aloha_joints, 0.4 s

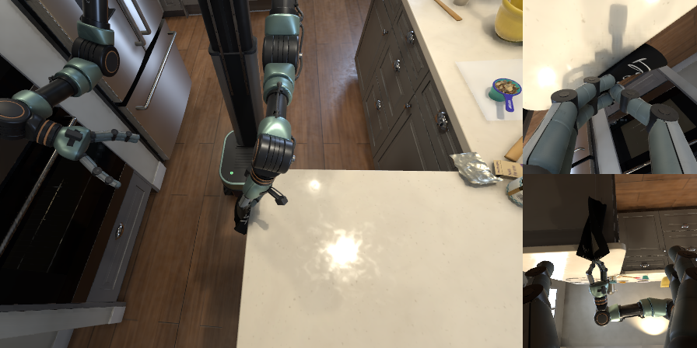R joints 27 19 80 66 -104 -169, 549 -202 1074, 1 72 -69, -100 1 0, 126, tips 0 -75 146, 12 74 147, -12 74 147. L joints 36 -3 61 16 -92 145, 620 139 968, 7 -32 -95, 78 -57 25, 0, tips 0 9 146, 12 -2 148, -12 -3 146. Torso joints 875. Camera 859 242 1586, -47 -11 -88, -6 99 -9
[0.630, -0.047, 1.062, 0.283, -1.604, 2.530, 0.00, 0.000, 0.009, 0.146, 0.012, -0.002, 0.148, -0.012, -0.003, 0.146, 0.475, 0.335, 1.396, 1.151, -1.817, -2.955, 1.00, 0.000, -0.075, 0.146, 0.012, 0.074, 0.147, -0.012, 0.074, 0.147, 0.875]

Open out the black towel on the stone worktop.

[0.631, 0.005, 1.060, 0.311, -1.614, 2.507, 0.00, 0.000, 0.002, 0.143, 0.012, 0.005, 0.145, -0.012, 0.000, 0.145, 0.475, 0.335, 1.396, 1.150, -1.817, -2.955, 1.00, 0.000, -0.075, 0.146, 0.012, 0.074, 0.147, -0.012, 0.074, 0.147, 0.875]
